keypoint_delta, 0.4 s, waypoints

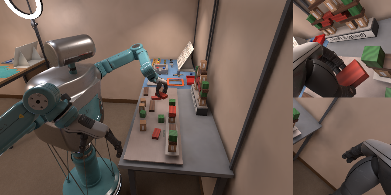R -153 397 358, 0 100 0, 100 0 -8, 96, tips 15 -12 123, 21 106 124, 4 106 125. L 84 546 965, 0 100 0, -73 0 -68, 35, tips 15 -22 124, 21 -72 125, 4 -72 125. Base. Camera 729, -1 51 86, 100 3 0

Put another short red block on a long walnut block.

R501500500 L500484406503500521496501479t500485496i499510498m500506498 B500500500
